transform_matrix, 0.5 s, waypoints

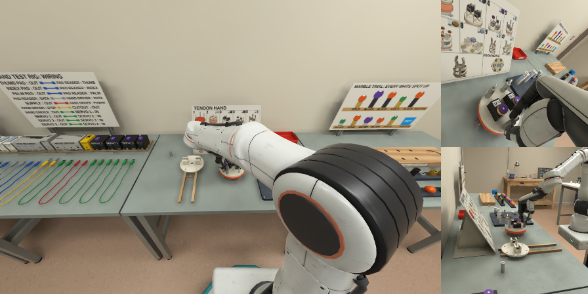R 547 130 84, 3 -3 -100, 53 -85 4, 5, tips 21 47 177, 23 83 178, 9 64 89, -15 60 80, -31 60 72. Base. Camera 27 158 620, 78 1 -62, 1 -100 0
matrix: 0.848 0.529 0.031 0.547 0.530 -0.848 -0.028 0.130 0.012 0.040 -0.999 0.084; gripper: 0.005; thumb: 0.021 0.047 0.177; index: 0.023 0.083 0.178; middle: 0.009 0.064 0.089; ring: -0.015 0.060 0.080; little: -0.031 0.060 0.072
base: 0.000 0.000 0.000

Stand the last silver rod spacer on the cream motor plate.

matrix: 0.848 0.530 0.022 0.547 0.530 -0.847 -0.026 0.130 0.005 0.033 -0.999 0.084; gripper: 0.011; thumb: 0.021 0.044 0.177; index: 0.022 0.089 0.178; middle: 0.008 0.062 0.103; ring: -0.014 0.057 0.091; little: -0.031 0.057 0.080
